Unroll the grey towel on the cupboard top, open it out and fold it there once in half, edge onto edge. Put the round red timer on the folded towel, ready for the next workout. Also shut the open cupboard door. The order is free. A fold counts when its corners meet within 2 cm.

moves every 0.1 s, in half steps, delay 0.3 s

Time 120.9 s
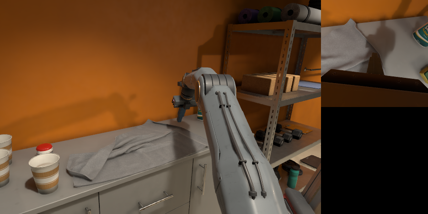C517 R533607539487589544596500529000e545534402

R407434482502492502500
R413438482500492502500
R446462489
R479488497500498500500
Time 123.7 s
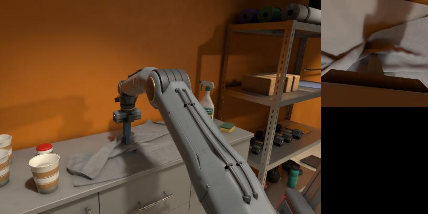C517 R465624494495600507582500557000e510533394

R525402521511504507500
R538410529513504508500
R547412536514506510500
R550420540513506508500
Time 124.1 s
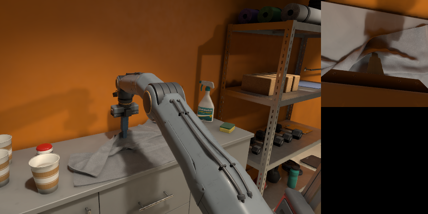C517 R462616501494599509583500556000e508540397

R532452528509504505500
hold
hold
hold
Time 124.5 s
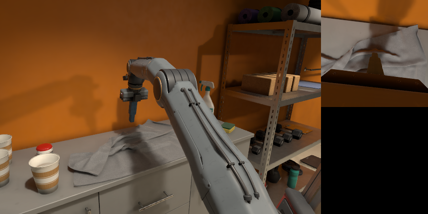C517 R471598508488597519585500552000e516531395

R482528454495496497500
R462558410491492493500
R456572401491492493500
R465580420491494495500
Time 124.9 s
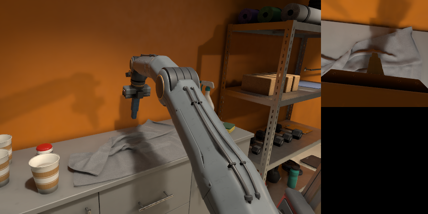C517 R472596509487597520586500552000e516530395

R473582449
R480580474
R493564491
R496538499
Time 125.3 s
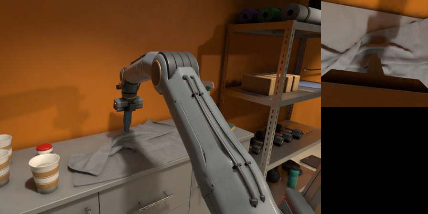C517 R465611491491599514583500556000e513519386

R492516513
R484506528
R481504535
R481504535
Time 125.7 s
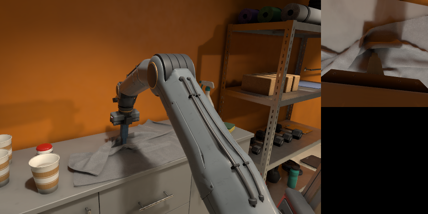C517 R462624488491599513583500556000e511521387

R479504535
R479504535
R479504537
R483496535
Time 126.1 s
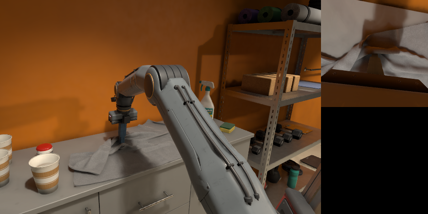C517 R459624494491599513583500556000e508530392

R497460521502502502500
R514418510506504503500
R540392509509504505500
R558402514507504505500
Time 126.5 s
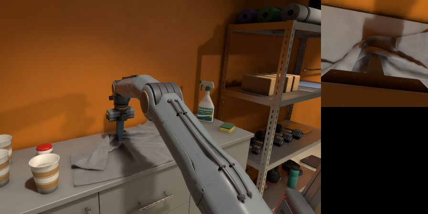C517 R454624502491599513583500556000e505543397

R573406520506506503500
R573416520506504503500
R548450514
R519482506
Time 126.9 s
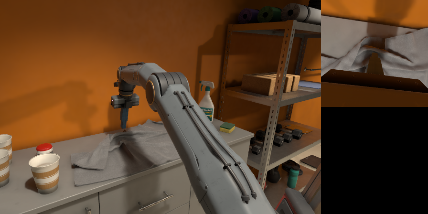C517 R462605504488598518584500554000e511532394

hold
hold
R518512546515504508540
R539526594528508514540
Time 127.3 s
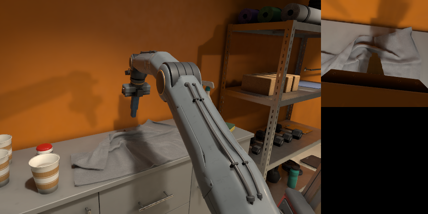C517 R472594507487597521585500553000e517527393

R552532614535510519540
R548532613537510519540
R554528612539510519540
R552530612539508519540
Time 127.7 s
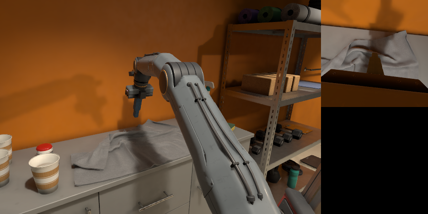C517 R476596517483594530587499550000e520527394

R552528612539508519500
R549534608537508517500
R536544590526508513500
R521554568517506508500
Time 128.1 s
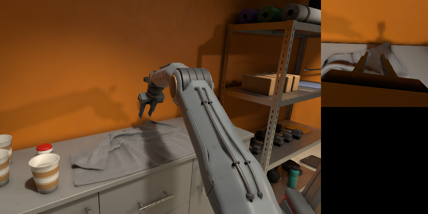C517 R486603540474580554590499544054e527532399

R508558547
R505554534
R498544518
R497530508502500502472
